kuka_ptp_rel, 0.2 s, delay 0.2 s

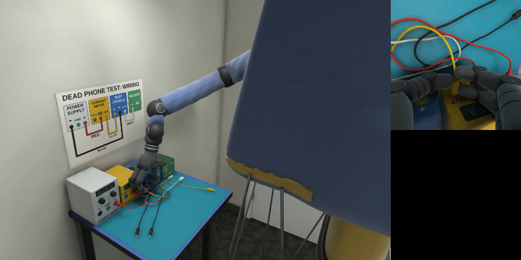R joints 65 33 -97 105 -55 -16 61, 615 16 42, -2 36 -93, -3 93 36, 4, tips 0 -15 159, 15 7 160, -15 14 160. Torso joints 915. Camera -67 614 660, 53 -77 -35, -82 -57 1

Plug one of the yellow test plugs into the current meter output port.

PTP_REL {A1 0.05, A2 -0.09, A3 -0.03, A4 -0.09, A5 -0.05, A6 -0.12, A7 -0.09}
GRIP(0.0)
